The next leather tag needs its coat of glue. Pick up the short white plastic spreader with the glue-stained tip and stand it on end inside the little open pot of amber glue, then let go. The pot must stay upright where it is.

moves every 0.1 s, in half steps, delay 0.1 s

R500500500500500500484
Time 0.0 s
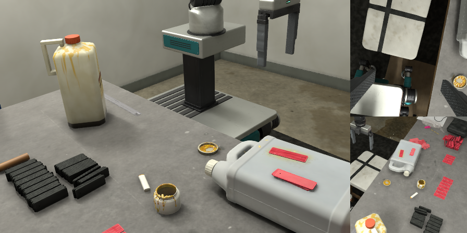C528 R566588495500600500425500434128e536475567

R487502491498502499500
R464506479497506498476
R433512459495508497500
R407520445493510496484
R390526434492512495500
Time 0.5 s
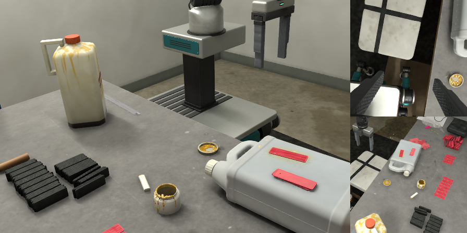C528 R558590490502600498423500436080e534476565

R382530429492514495484
R379532426491514496500
R379536426491514496484
R377538428491512496500
R376540427491512496500
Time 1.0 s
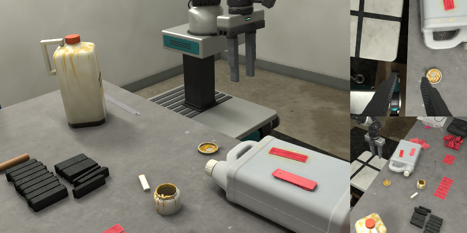C528 R534597476505600492417499444047e525480557

R377540425491512496500
R379542422489514495500
R377542421489514495500
R377544421489514495500
R379544422491514496500
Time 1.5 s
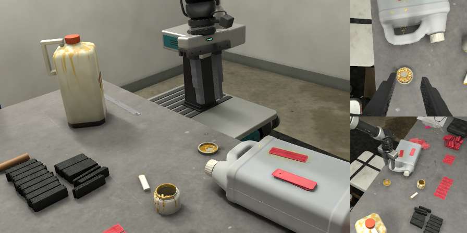C528 R513604462507599486413499450047e517487549

R380546425491514496500
R381550426491512496500
R382554429489512495500
R386562429489512495500
R390568427489514495500
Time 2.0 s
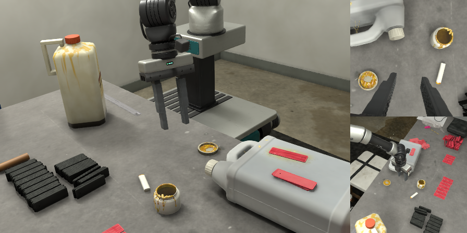C528 R489614448509598480409499458047e504502539

R401576429491514496500
R415580436491514496500
R437580447491512496500
R458574461491512496500
R476556475
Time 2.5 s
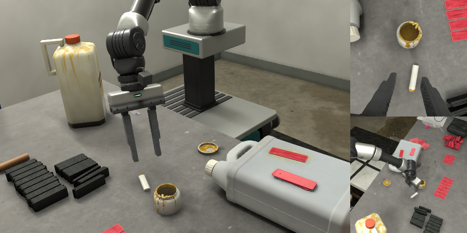C528 R471630435510596473406500467047e492527530

R490532486
hold
hold
hold
R500506500500500500503
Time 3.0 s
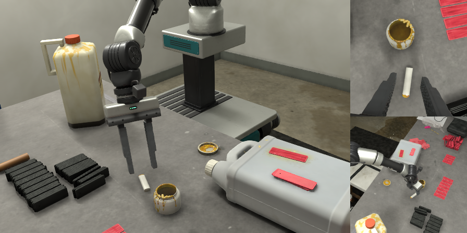C528 R469634433510595471405500469047e491531529

R499524497
R499546494500500500490
R501558491
R501554491498500499489
R503542492
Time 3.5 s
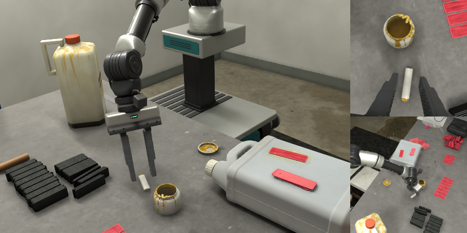C528 R469642432510595471405500469036e490537527

R500528496
hold
hold
hold
R501500498500500500464
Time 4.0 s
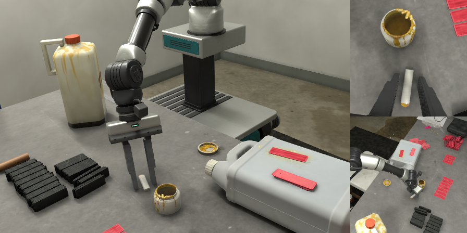C528 R469645431510595471405501469036e490540527

hold
hold
R500500500
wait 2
R501488510500496500500
R505476522500490500500
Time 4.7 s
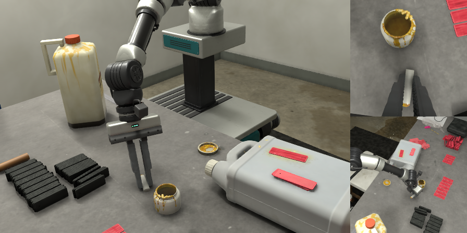C528 R470645431510595471405501469015e490540527

R511468550500482500500
R518470576500476500500
R525478597502470501500
R529486607502468501500
R531500610503468499500
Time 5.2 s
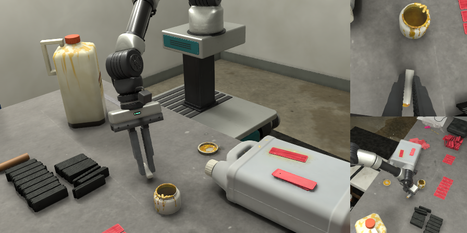C528 R472640443513595472410500456015e486522534

R528510608501468498500
R523522589501472498500
R516526563501478498500
R511524535501486498500
R505520518
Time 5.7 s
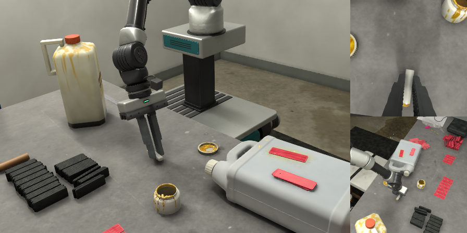C528 R477643461519595475420500440015e481515541

R502512508500496500500
R501506503
hold
hold
R500500500500500500517
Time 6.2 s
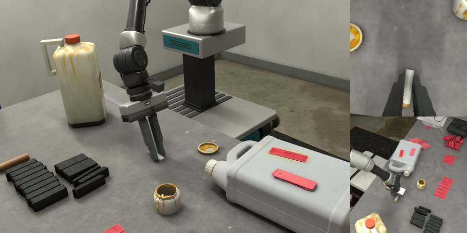C528 R477645462520595476422500438015e480516541

hold
hold
hold
R500496500506500506504
R500486500519500515500
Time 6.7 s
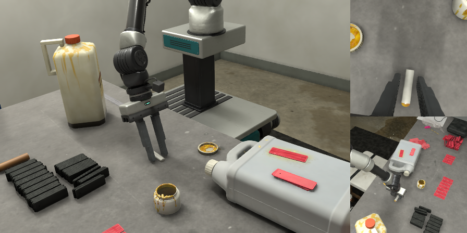C528 R477645462520595476422500438036e480516541

R501478498530500524500
R502472497538500529500
R504470493540500533500
R507472490542500534500
R510476485542500534500
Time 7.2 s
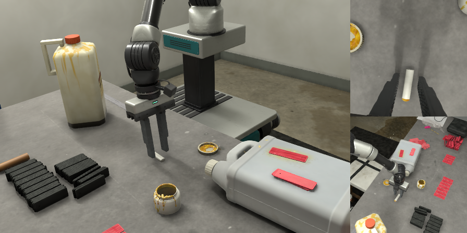C528 R478640462502600500422501438036e499518531

R511482483542500534500
R510488485534500529500
R508494491523500520500
hold
R503500499504500505500
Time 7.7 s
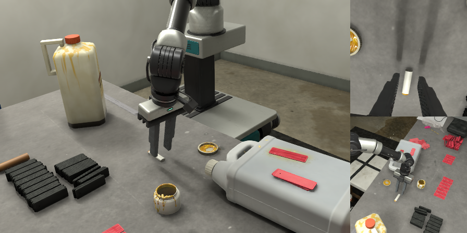C528 R480638459485597520421501438036e510532523

R500500500
hold
hold
R498516503
R497532508500500500497
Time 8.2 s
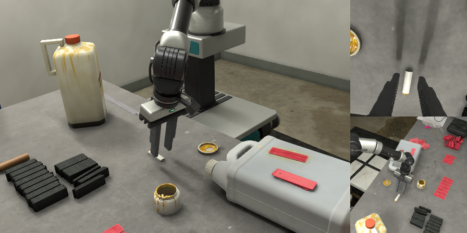C528 R480638459484597521421500438036e510533522

R496542509500500500507
R496538507500500500497
R498528503
R499518502
hold
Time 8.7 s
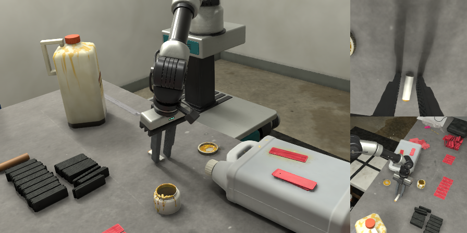C528 R479644460484596521421500438030e510536522

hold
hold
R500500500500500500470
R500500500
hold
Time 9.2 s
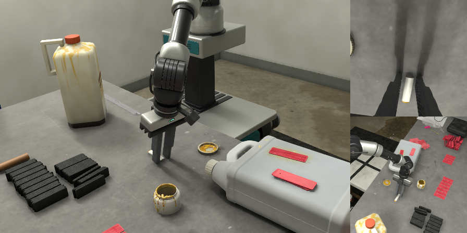C528 R479645460484597521421500438016e510536522

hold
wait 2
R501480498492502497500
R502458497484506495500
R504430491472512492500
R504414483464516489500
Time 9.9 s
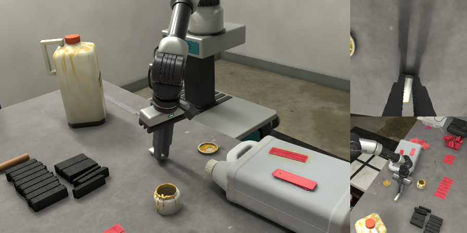C528 R479640460486598514420498440015e509528524

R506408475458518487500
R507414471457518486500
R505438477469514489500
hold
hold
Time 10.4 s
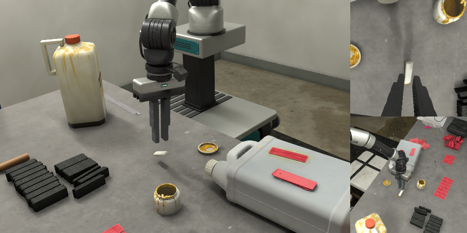C528 R480626455494599491414491450016e506509533

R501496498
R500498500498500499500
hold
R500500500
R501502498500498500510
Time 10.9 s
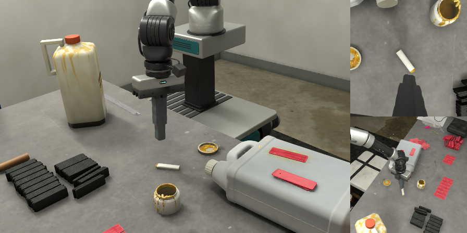C528 R480625455495599490413491451000e506508534

R507504497503490502500
R512506493508480505519
R519508489512470508500
R524508485514464511525
R526510486514460511500
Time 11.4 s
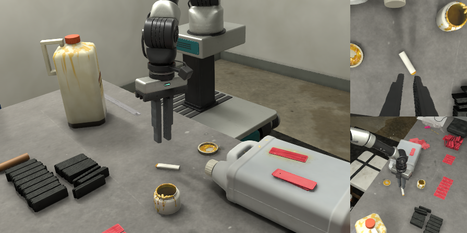C528 R483626454492600494421491439029e508511532

R528512482516460513510
R526514481517458511500
R526516481517458511509
R526518481515458510500
R525518483515460510500
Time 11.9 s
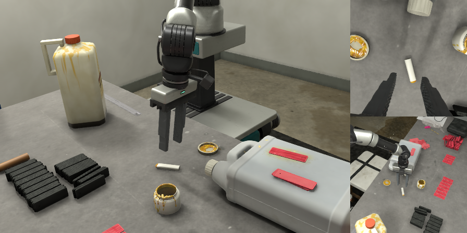C528 R488629450485599502443493418048e512520527

R521522485514460511500
R515524488514460511500
R510522492514462511500
R506520494513468509500
R501514498508478505500
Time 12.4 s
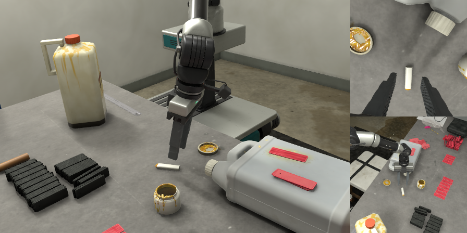C528 R491633448478597507464498407048e516526523

hold
hold
hold
hold
R498524499500498500497
R496550500500498500493
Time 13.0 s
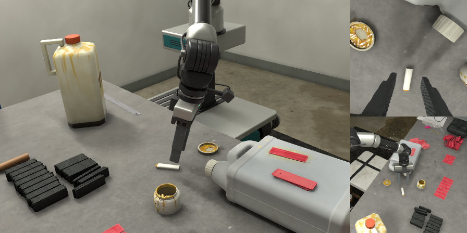C528 R491634448476597508471500404046e517529522

R494562501
R493556503500500500495
R494540501
R496528502
hold
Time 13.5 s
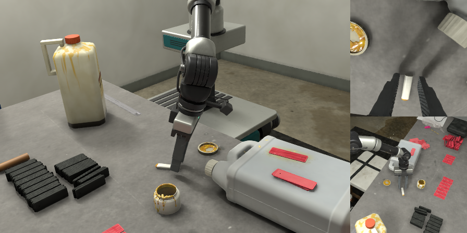C528 R490644448476597508472501404036e516536521

hold
hold
R500502500500500500464
R500500500
hold
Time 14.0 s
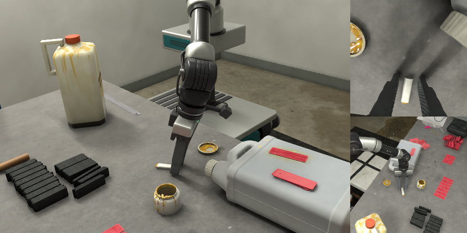C528 R490645448476597508472500404019e516536521

hold
hold
hold
R501480498495504497500
R502458497488510492500
R501430491480518487500
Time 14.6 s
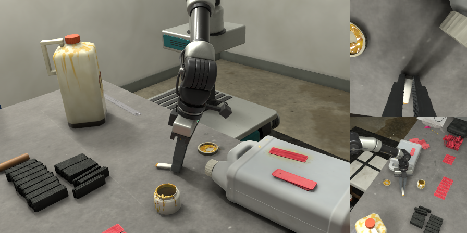C528 R490643448477597506470499405015e516533522

R501412487473524483500
R502408482468528479500
R503414481466528478500
R503440485475522484500
R501466491
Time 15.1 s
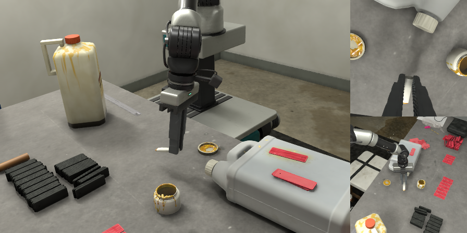C528 R491628445488599490455486412015e512517528

hold
hold
hold
hold
R500494496492508495500
R500488488483514489500
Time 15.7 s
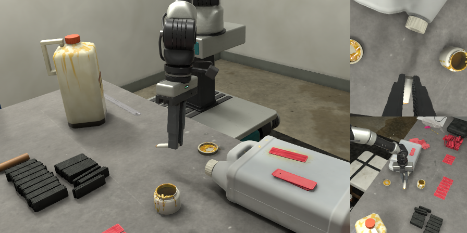C528 R491625444490599487451484414015e510512530

R500480478475522484500
R501478469470526480500
R499480464466528478500
R497480460466530478500
R497482457465530477500
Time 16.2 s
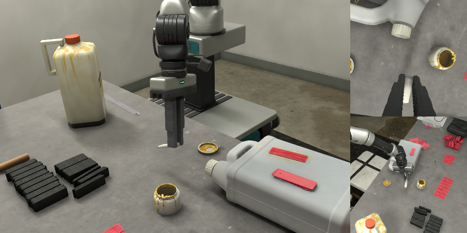C528 R491622439498595470436476427015e505507535

R495482456466530478500
R492482457465530477500
R490482456465530477500
R490484456465530477500
R490486456466530478500
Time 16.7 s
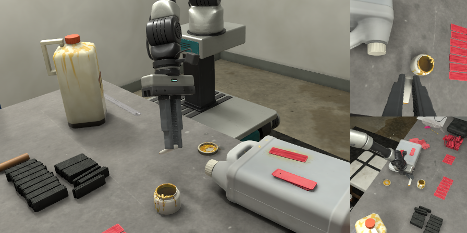C528 R489618431503586448419472449015e497506538

R490488456465530480500
R490488456465530480500
R490488456464530479500
R490488456465530477500
R489488457465530477500
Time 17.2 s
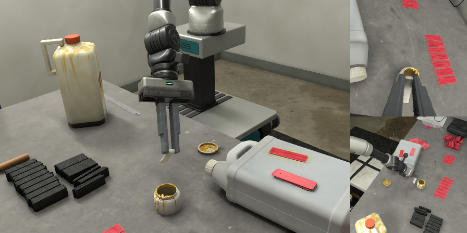C528 R488616423502572431408475471015e490509540

R488490456465530477500
R487492458464530479500
R488494459465530480500
R489496462465530480500
R489500465465530480500
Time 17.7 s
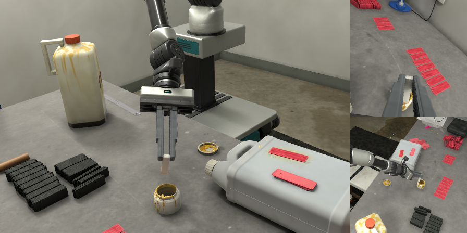C528 R485614413494553415401486498015e478521540

R491504473468528479500
R492506483471524482500
R495504490480516487500
hold
hold
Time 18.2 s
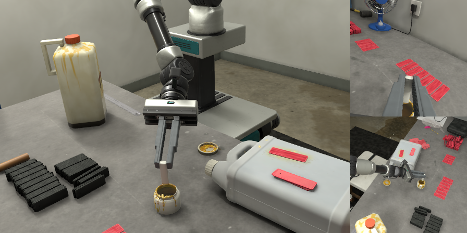C528 R484615409485537408401499516015e473533538

hold
hold
R498524499
R498546499
R497564498
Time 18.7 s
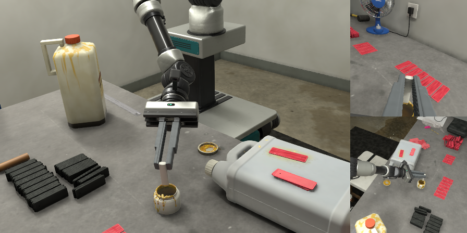C528 R484617409485536408401500516015e473535538

R497568498
R495562497e497558491
R498552496e497550493
R499536497
R501522498
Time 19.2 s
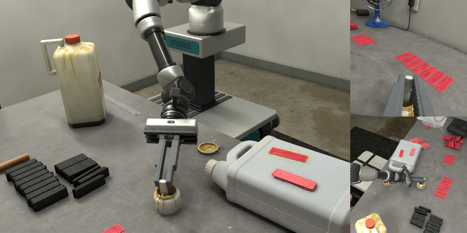C528 R483629408485536408401500516015e472546536

R501512498
hold
hold
hold
R502504501500500500514
R502504501500500500511
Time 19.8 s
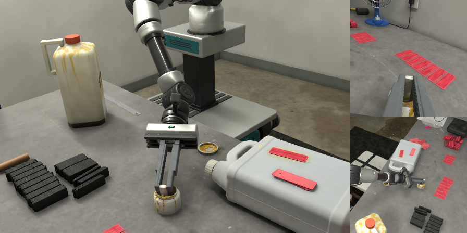C528 R483630408485536408401500516016e473547536

hold
hold
R501496503
R500490507
R501472520500500500510
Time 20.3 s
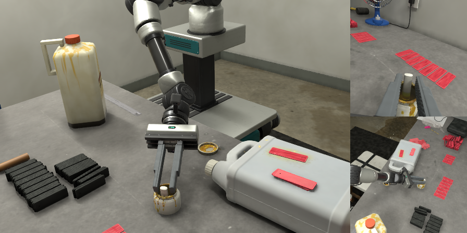C528 R483630408485536408401500516026e473547536

R503452535
R507428552500500500518
R509408568e478398545
R512400574500500500516e481392552
R511404571e487398553
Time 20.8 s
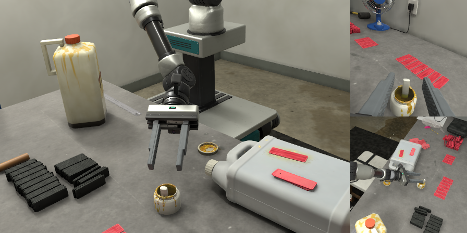C528 R485616418485536408401500516070e469531542

R512426555e493420543
R507454533
hold
hold
hold
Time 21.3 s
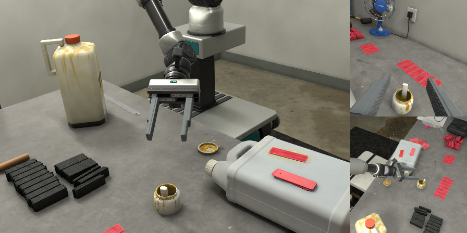C528 R486607426485536408401500516070e468521548

hold
hold
hold
hold
hold
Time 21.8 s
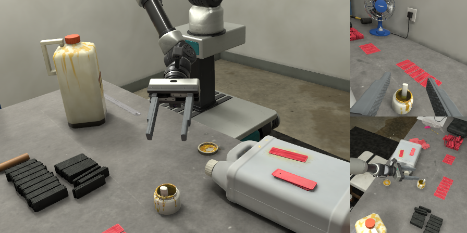C528 R486607426485536408401500516070e468521548

hold
hold
hold
hold
hold
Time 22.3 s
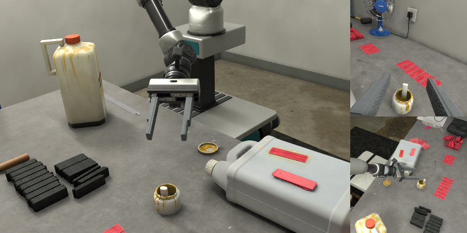C528 R486607426485536408401500516070e468521548

done
